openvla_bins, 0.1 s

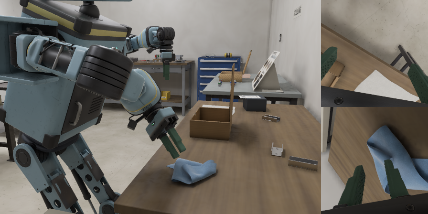R 51 130 771, 50 79 -35, -42 58 70, 31. L 29 -159 1351, 2 97 23, -6 -23 97, 110. Base. Camera 378, -1 -97 -23

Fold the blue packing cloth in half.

128 131 129 122 120 120 72 128 128 128 128 128 128 255 128 128 128
